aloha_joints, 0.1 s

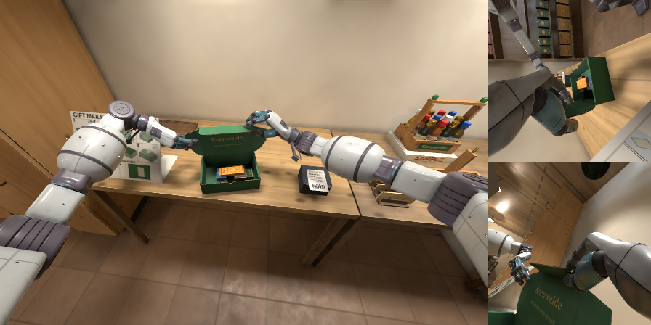R joints 79 46 -76 81 26 41 51, 822 -94 1026, 37 86 -34, 24 26 93, 0, tips 20 45 152, 29 65 154, 6 65 153. L joints 71 33 -33 69 106 -85 -140, 841 171 961, 53 -60 -59, 75 66 0, 40, tips 21 -28 153, 30 -88 155, 6 -88 154. Torso joints 488. Base. Head -6 45. Camera 191 -8 1456, 70 -7 -71, -10 -99 0
[1.234, 0.568, -0.582, 1.200, 1.852, -1.483, -2.440, 0.34, 0.021, -0.028, 0.153, 0.030, -0.088, 0.155, 0.006, -0.088, 0.154, 1.373, 0.811, -1.319, 1.409, 0.448, 0.724, 0.890, 0.00, 0.020, 0.045, 0.152, 0.029, 0.065, 0.154, 0.006, 0.065, 0.153, 0.488, 0.000, 0.000, 0.000, -0.103, 0.787]

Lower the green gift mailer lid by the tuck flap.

[1.240, 0.565, -0.584, 1.192, 1.853, -1.491, -2.447, 0.33, 0.021, -0.028, 0.153, 0.030, -0.088, 0.155, 0.006, -0.088, 0.154, 1.376, 0.859, -1.319, 1.439, 0.442, 0.732, 0.908, 0.00, 0.020, 0.045, 0.152, 0.029, 0.066, 0.154, 0.006, 0.065, 0.153, 0.488, 0.000, 0.000, 0.000, -0.104, 0.787]
